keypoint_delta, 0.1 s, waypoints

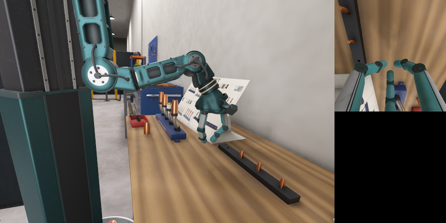R 143 207 462, -1 100 1, -98 -1 20, 20, tips 0 -18 152, 16 9 152, -16 9 152. Base. Camera 283, 1 26 97, 100 -4 0

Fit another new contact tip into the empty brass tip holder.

R598504482505499495497500501i500500500m499501500 B500500500
